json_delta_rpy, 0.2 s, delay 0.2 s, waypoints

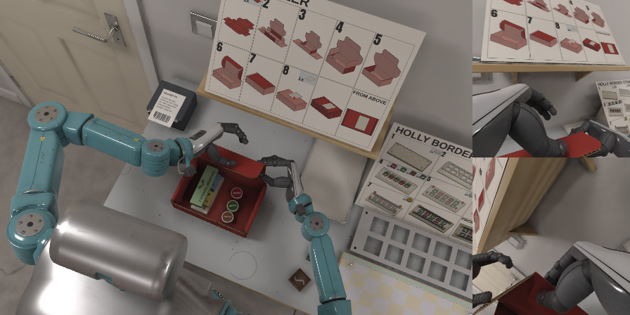R 493 -87 1041, -4 100 0, 100 4 -2, 8, tips 13 21 124, 20 43 123, 4 47 124. L 469 -30 1118, 20 -73 -66, -97 -4 -25, 46, tips 11 -14 124, 21 -74 125, 4 -76 126. Base. Camera 9 -245 2281, 35 17 -92, 44 -90 0

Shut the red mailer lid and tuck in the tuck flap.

{"right": {"position": {"x": 1.4, "y": -39.3, "z": -10.0}, "rotation": {"roll": -0.4, "pitch": 0.3, "yaw": -0.4}, "grip": 0.58, "thumb": {"thumb_x": 2.8, "thumb_y": -19.6, "thumb_z": -0.9}, "index": {"index_x": 0.7, "index_y": 34.5, "index_z": 2.3}, "middle": {"middle_x": 0.0, "middle_y": 32.0, "middle_z": 0.9}}, "left": {"position": {"x": -1.7, "y": -0.9, "z": 5.1}, "rotation": {"roll": -0.3, "pitch": -0.5, "yaw": -0.2}, "grip": 0.47, "thumb": {"thumb_x": 3.0, "thumb_y": -1.7, "thumb_z": 1.0}, "index": {"index_x": 0.0, "index_y": -0.1, "index_z": 0.0}, "middle": {"middle_x": 0.2, "middle_y": 0.7, "middle_z": -0.2}}, "base": {"forward": 0.2, "left": -0.1, "turn_left": 0.0}}
